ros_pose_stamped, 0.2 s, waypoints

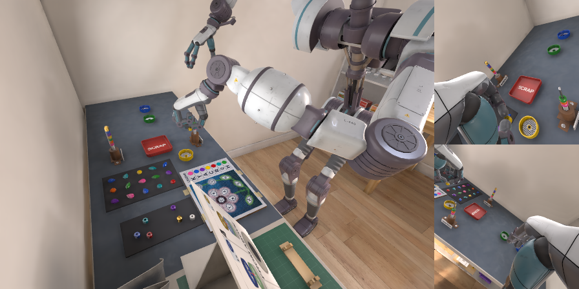R 483 -497 261, 0 0 -100, 100 0 0, 119, tips 21 -13 152, 30 130 154, 6 130 155. L 751 -142 146, 0 0 -100, -79 61 0, 0, tips 24 -43 134, 27 -71 136, 9 -56 79. Base. Camera 1036 446 557, -46 -66 -59, -83 55 3
right_pose: {position: {x: 0.4833, y: -0.4970, z: 0.2612}, orientation: {x: -0.707, y: -0.707, z: 0.001, w: 0.000}}
right_gripper: {position: 0.1190}
right_thumb: {thumb_x: 0.0213, thumb_y: -0.0135, thumb_z: 0.1519}
right_index: {index_x: 0.0300, index_y: 0.1296, index_z: 0.1536}
right_middle: {middle_x: 0.0057, middle_y: 0.1302, middle_z: 0.1545}
left_pose: {position: {x: 0.7510, y: -0.1416, z: 0.1460}, orientation: {x: -0.442, y: 0.897, z: -0.001, w: 0.002}}
left_gripper: {position: 0.0000}
left_thumb: {thumb_x: 0.0239, thumb_y: -0.0434, thumb_z: 0.1337}
left_index: {index_x: 0.0270, index_y: -0.0708, index_z: 0.1358}
left_middle: {middle_x: 0.0085, middle_y: -0.0556, middle_z: 0.0791}
base: {forward: 0.0000, left: 0.0000, turn_left: 0.000}

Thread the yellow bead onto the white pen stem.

right_pose: {position: {x: 0.4835, y: -0.4971, z: 0.2615}, orientation: {x: -0.707, y: -0.707, z: 0.000, w: 0.000}}
left_pose: {position: {x: 0.7199, y: -0.1860, z: 0.1580}, orientation: {x: -0.441, y: 0.897, z: 0.000, w: 0.001}}
left_thumb: {thumb_x: 0.0250, thumb_y: -0.0510, thumb_z: 0.1303}
left_index: {index_x: 0.0282, index_y: -0.0637, index_z: 0.1323}
left_middle: {middle_x: 0.0086, middle_y: -0.0548, middle_z: 0.0797}
base: {forward: 0.0001, left: 0.0002, turn_left: 0.000}
